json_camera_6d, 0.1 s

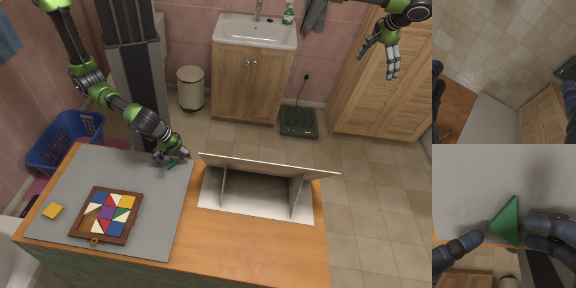R -178 70 1082, -6 66 75, -100 1 -8, 39, tips 0 -29 129, 12 28 131, -12 28 131. L 553 -274 939, 10 69 71, -36 -64 68, 126, tips 0 75 145, 12 -74 147, -12 -74 147. Base. Camera 897, 3 -66 -75
{"right": {"position": [-0.178, 0.070, 1.082], "rotation": [0.058, 0.754, -0.654, -0.997, 0.005, -0.083], "gripper": 0.039, "thumb": [0.000, -0.029, 0.129], "index": [0.012, 0.028, 0.131], "middle": [-0.012, 0.028, 0.131]}, "left": {"position": [0.553, -0.274, 0.939], "rotation": [-0.928, 0.323, -0.185, -0.359, -0.642, 0.677], "gripper": 0.126, "thumb": [0.000, 0.075, 0.145], "index": [0.012, -0.074, 0.147], "middle": [-0.012, -0.074, 0.147]}, "base": [0.000, 0.000, 0.000]}

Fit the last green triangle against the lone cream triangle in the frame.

{"right": {"position": [-0.178, 0.076, 1.089], "rotation": [0.059, 0.754, -0.654, -0.997, 0.007, -0.083], "gripper": 0.039, "thumb": [0.000, -0.028, 0.129], "index": [0.012, 0.028, 0.131], "middle": [-0.012, 0.028, 0.131]}, "left": {"position": [0.553, -0.274, 0.939], "rotation": [-0.928, 0.323, -0.185, -0.359, -0.643, 0.677], "gripper": 0.126, "thumb": [0.000, 0.075, 0.145], "index": [0.012, -0.074, 0.147], "middle": [-0.012, -0.074, 0.147]}, "base": [0.000, 0.000, 0.000]}
